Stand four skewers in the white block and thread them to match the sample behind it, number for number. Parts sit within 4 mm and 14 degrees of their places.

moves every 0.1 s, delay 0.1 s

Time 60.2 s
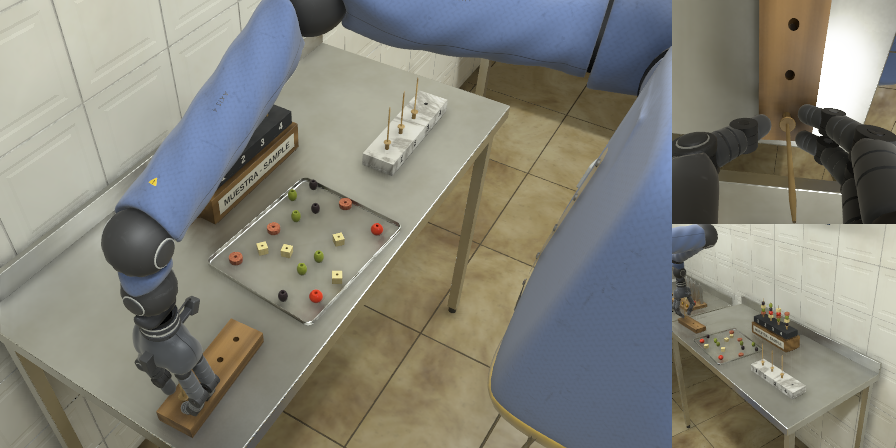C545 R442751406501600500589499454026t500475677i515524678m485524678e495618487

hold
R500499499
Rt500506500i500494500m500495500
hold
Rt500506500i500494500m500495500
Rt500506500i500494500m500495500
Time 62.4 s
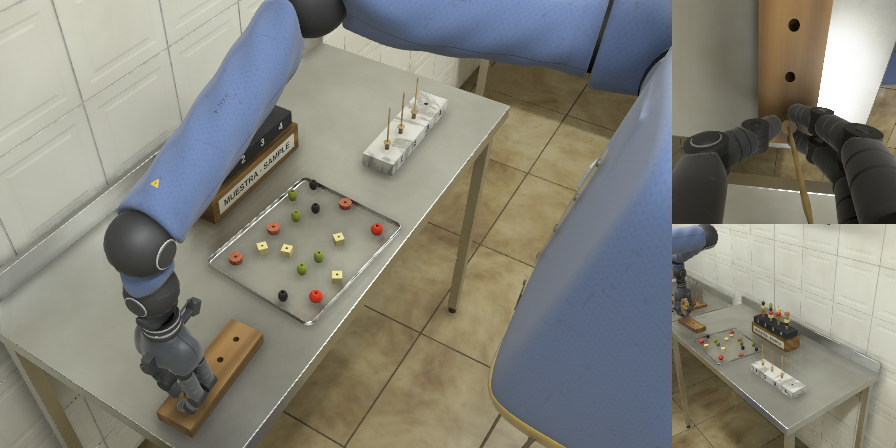C545 R442751406500600500589500454005t500486676i515513679m485514678e495618487

R501494499
R501486499
R504478504
R511474513
R520475525
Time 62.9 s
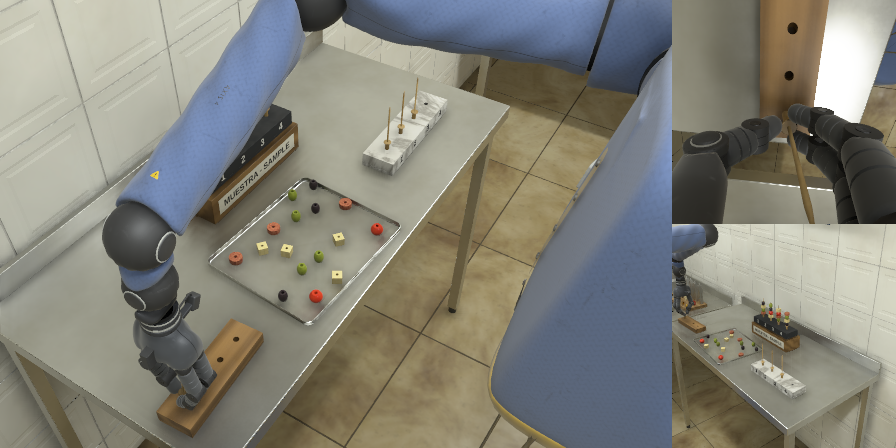C545 R442747406500600500589500454005t500486676i515513679m485514678e496615489

R529480537e519481541
R534487545
R535490547500501499500
R536491546
R536492545
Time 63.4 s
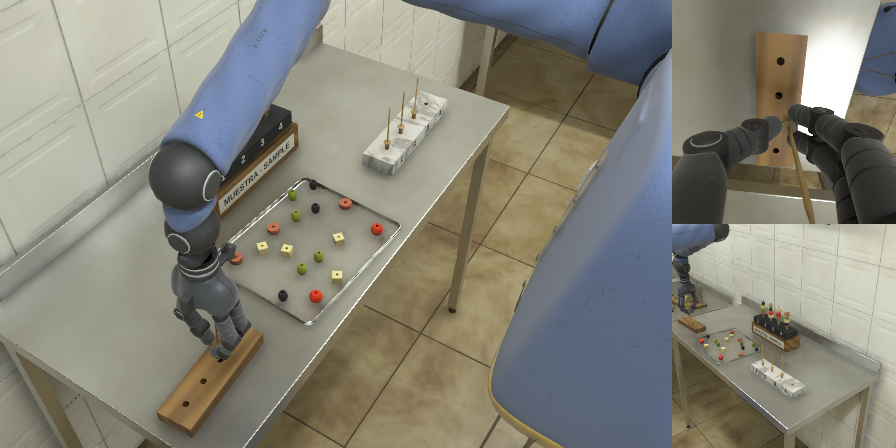C545 R456738426499600500589501454005t500486676i515513679m485514678e506606510

R535493545e532492545
R535493546500500498500e534490543
R535493545e537490543
R535493545e539491541
R535492546500501499500e541492539
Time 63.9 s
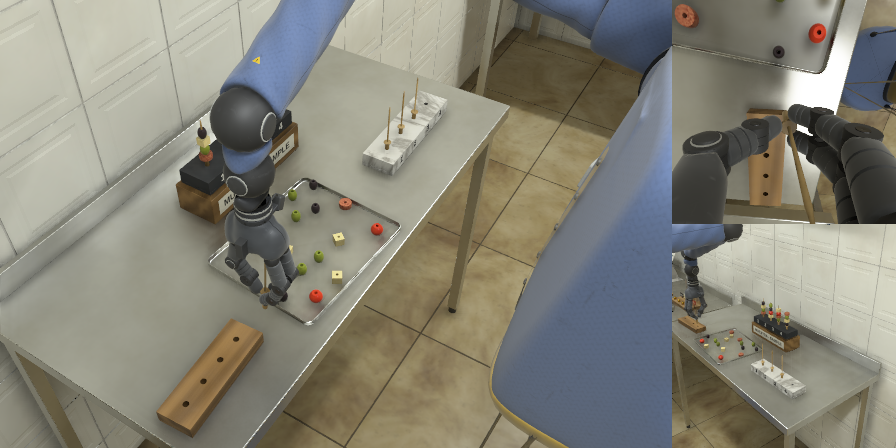C545 R474734451500600499589499453005t500487676i515513679m485514678e524601534

R535492545e544493539
R535492545e546494537
R535492546e549493536
R534492545e550493533
R535492545500500498500e552493531
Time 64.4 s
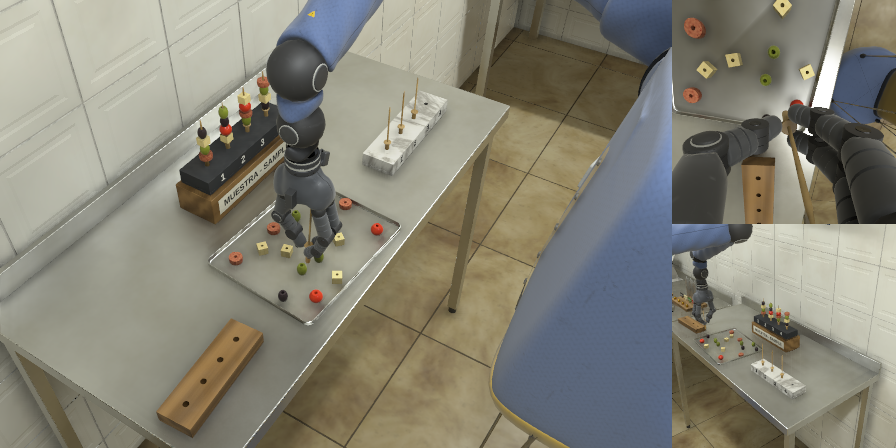C545 R493730476501600499588499453005t500486676i515513679m485514678e548596555

R535493545e553495529
R534492545500501499500e556495527
R535492545e559495525
R535492545e560497522
R535491545t500503499i500495498m500498500e559498518
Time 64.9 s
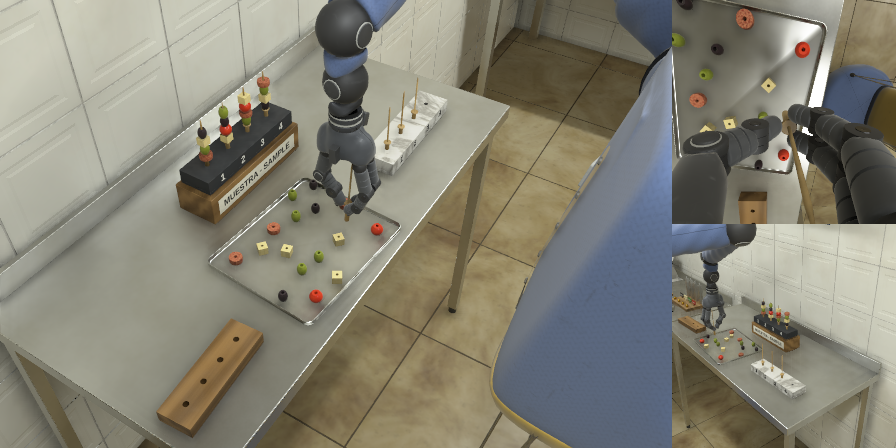C545 R511727500502600498588498452005t500486676i515513679m485514678e577593570

R535493545e560498516
R534492545500501499500
R534492545
R533492546
R532492547e558503505
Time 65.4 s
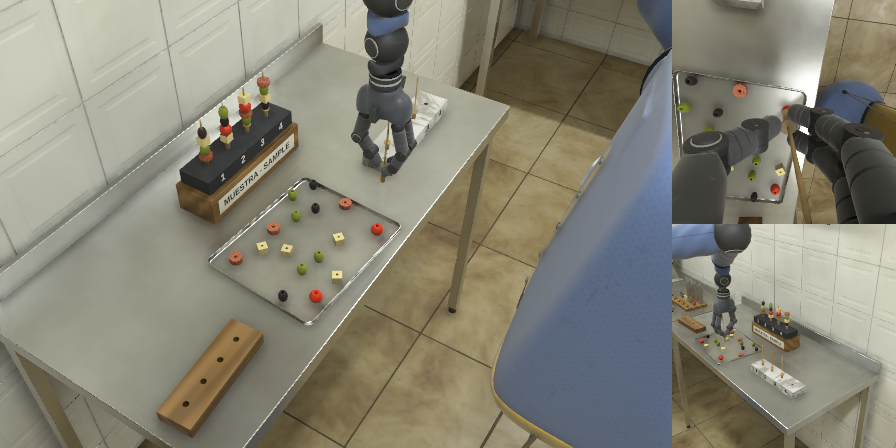C545 R529723525502600498587497451005t500486677i515513678m485515678e610592579

R531492547e552501501
R530491548501500499500e551503500
R529492549e549507499
R527492550e543505497
R524492551501501499500
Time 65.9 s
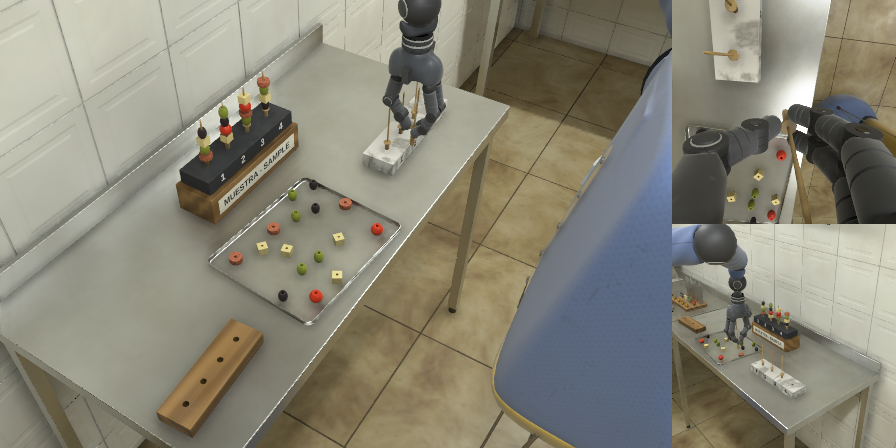C545 R545720551503600498587497451005t500486677i515513678m485515678e639594580

R522492551
R519492552
R515492554501500499500e516501497
R511492556
R506493557501500499500
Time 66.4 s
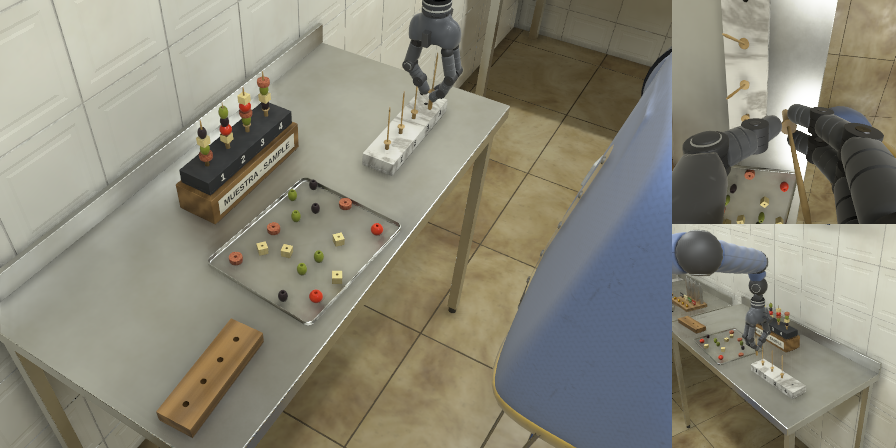C545 R556717580503600497587496451005t500486677i515513678m485515678e655596578

R503499556501501499500
R501508555e482502504
R501521549e478505505
R501535540e478509505
R501542527i500497499m500497499e481519505
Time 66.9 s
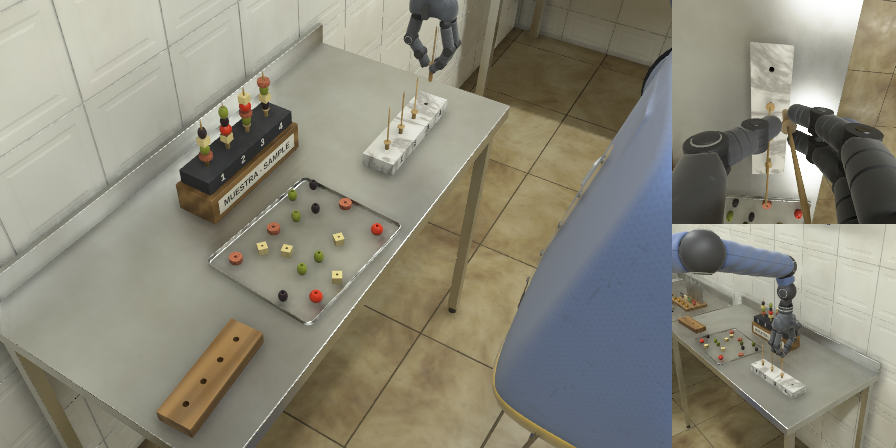C545 R558720609505600496586494450005t500486677i515513678m485515678e650597579

R500540515e486527505
R499531505501500500500e490523504
R500521500
R499511498
R499504498
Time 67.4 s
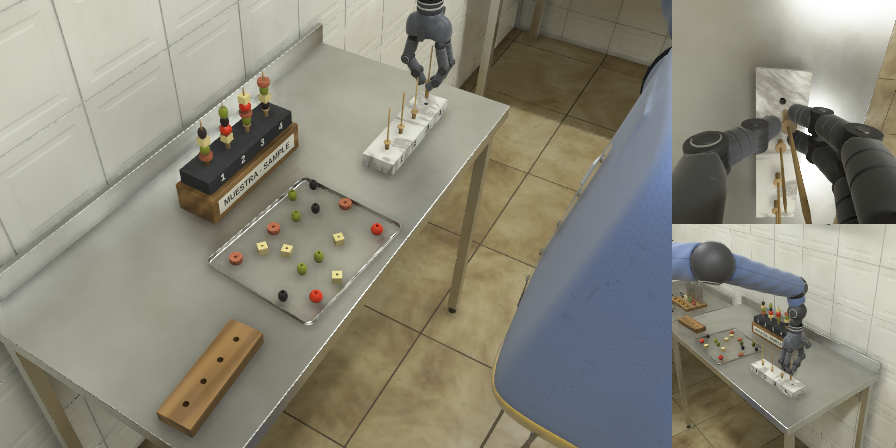C545 R558738618505600496586493450005t500486677i515513678m485514678e644605581

R499500498501501500500
hold
R500498499
hold
hold
hold
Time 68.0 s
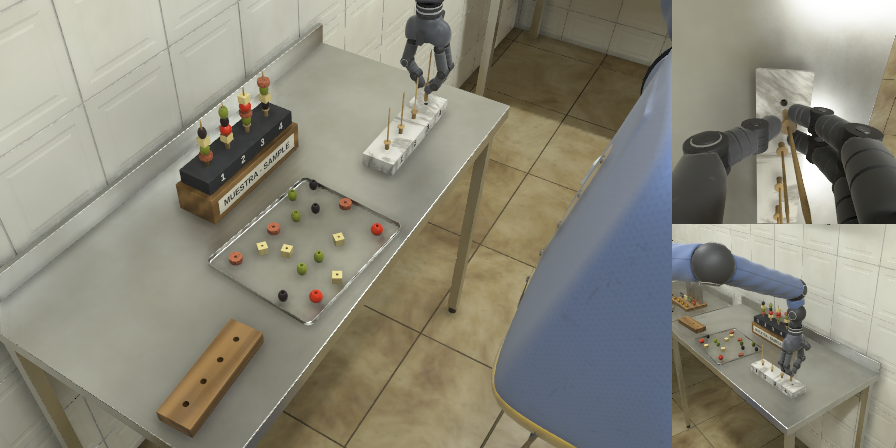C545 R558740618505600497586494449005t500486677i515513678m485514678e644606581

hold
hold
R500498497
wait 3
R502500503501500500500
R503503506502500500500e497510501
R503505505e498512501
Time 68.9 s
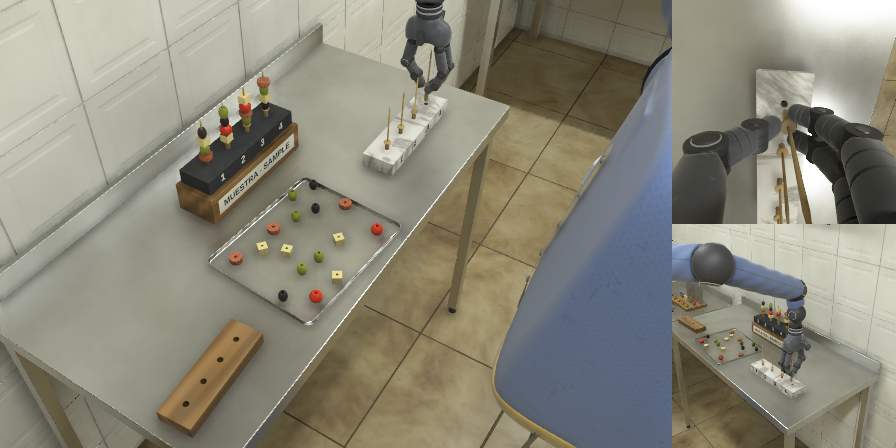C545 R558740619505600498586494449005t500486677i515513678m485514678e644606581

R502505502e499512501
R500504499
R500503498
R500505498
R500506498
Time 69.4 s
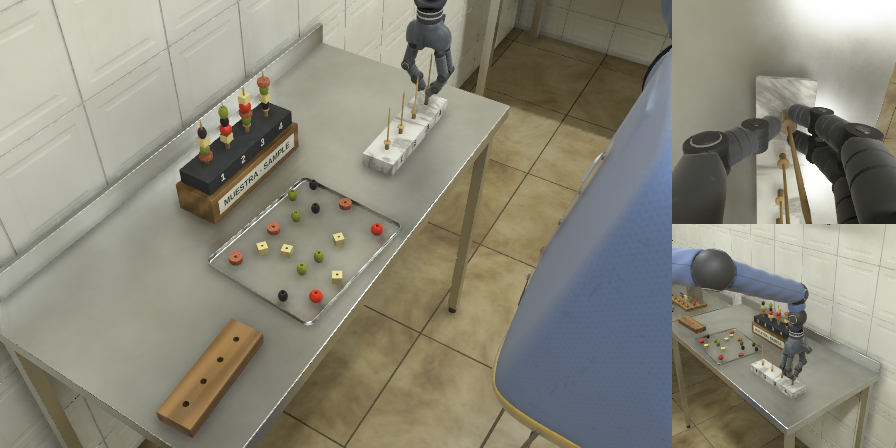C545 R558744620505600499586495449005t500486677i515513678m485514678e644610581

R500504498
hold
hold
hold
R500502498
R500506498
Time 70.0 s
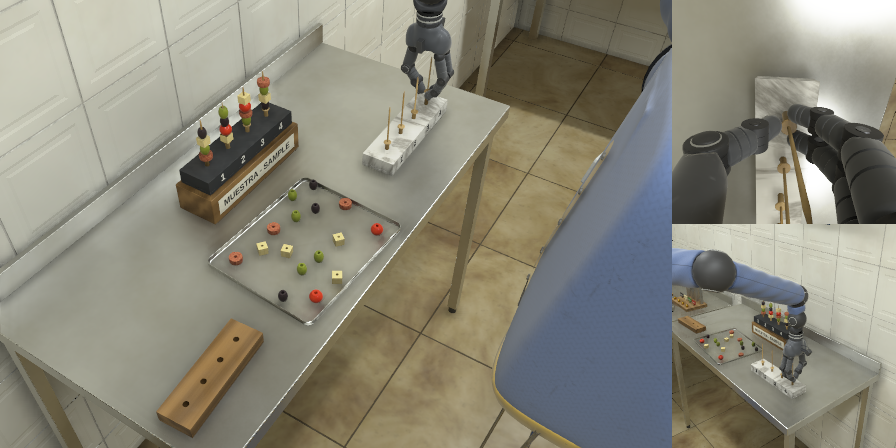C545 R558746620505600499586495449005t500486677i515513678m485514678e644611581

R501508499
R500506499
R500504499
R500502498i500497499m500498499
Rt500501500i500499500m500499500
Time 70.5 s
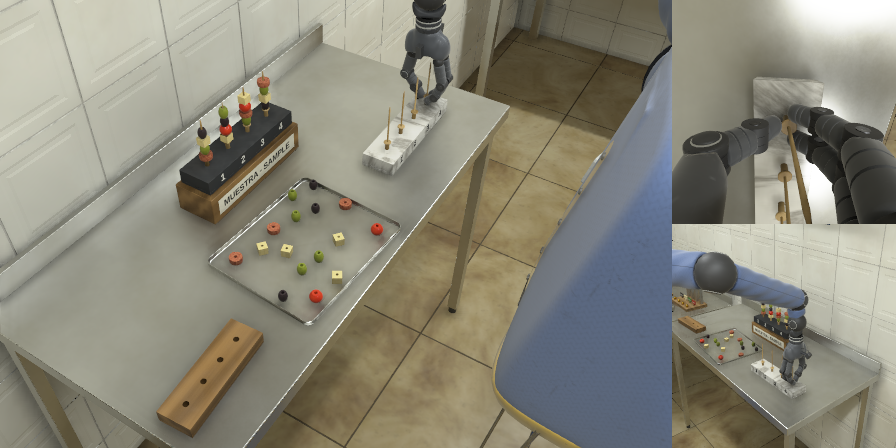C545 R558750620505600499586495449005t500486677i515513678m485514678e642613582

Rt500499500i500501500m500501500
Rt500498500i500502500m500502500
Rt500497500i500504500m500504500
Rt500496500i500505500m500505500
Rt500489500i500512500m500511500
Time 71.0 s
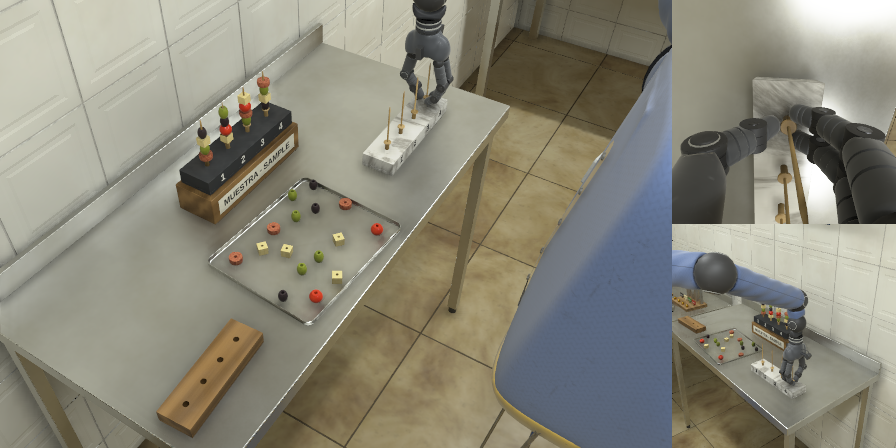C545 R558750620505600499586495449009t500484677i515515679m485516678e642613582

Ri500509500m500508500
hold
hold
hold
hold
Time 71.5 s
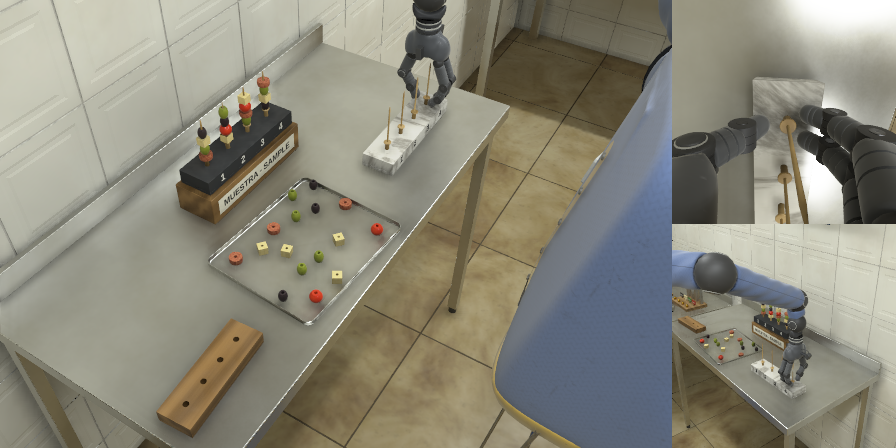C545 R558750620505600499586495449030t500473677i515526679m485526678e642613582

R501496499
R501486499
R500473498
R500458498
R499448497e507481498
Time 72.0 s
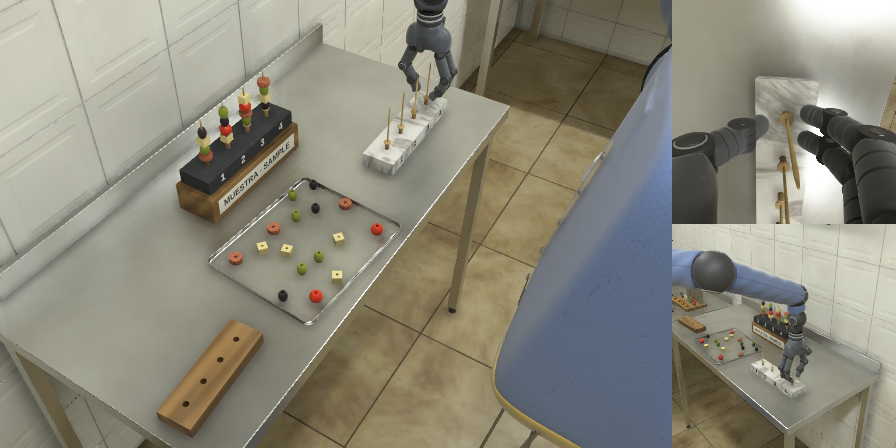C545 R558743620505600499586495449030t500473677i515526679m485526678e645611581

R497445495
R493449490
R482462477
R471476465
R464485458e473493503
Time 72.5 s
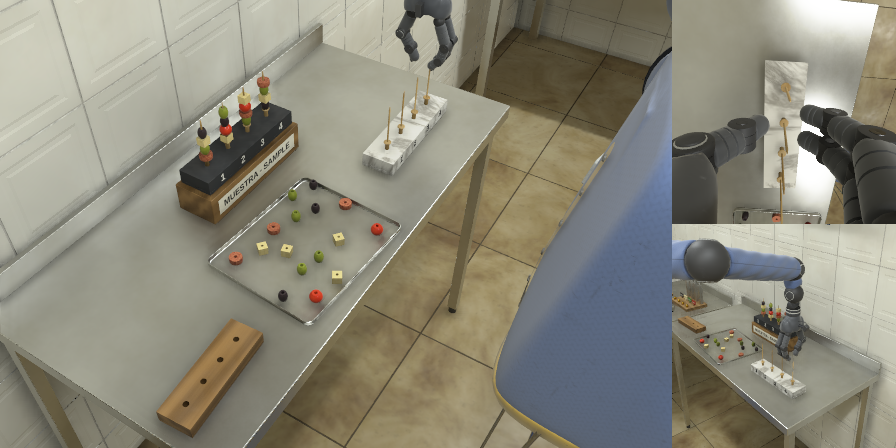C545 R553720613504600499586496449030t500473677i515526679m485526678e649603580

R464490457e473494503
R463493456e472494502
R465497456500500501500e472497501
R465501456e470499501
R464503457
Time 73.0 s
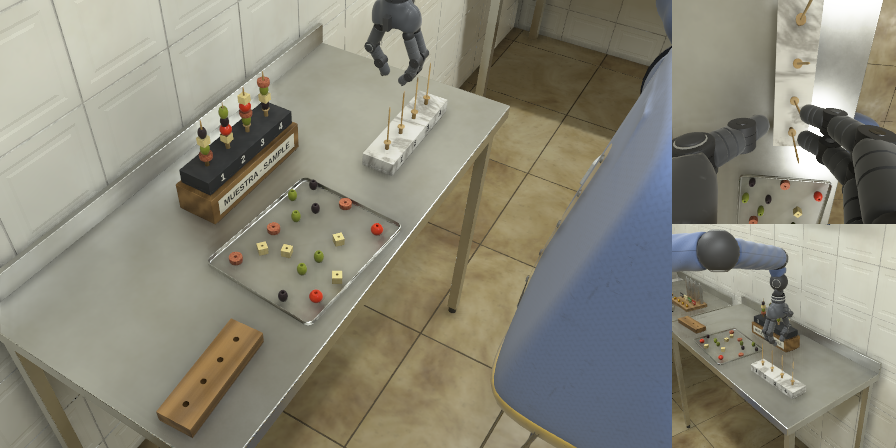C545 R535717591505600500586496449030t500473677i515526679m485526678e635599581

R464507457499500501500
R465510456
R466511457e465505499
R466512458500499501500e463506498
R466513458e463506497
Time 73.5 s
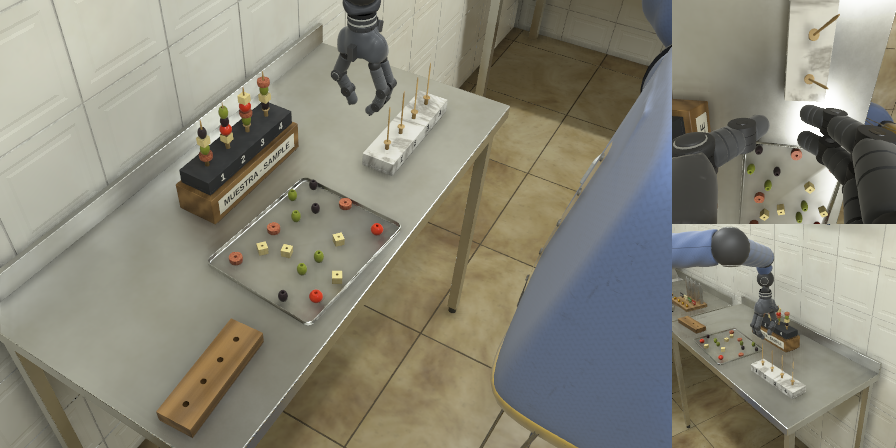C545 R516722569504600500586496449030t500473677i515526679m485526678e616600581

R466515458500500501500
R466515459
R466516459500500502500
R467517459e460512491
R467518459e458512489
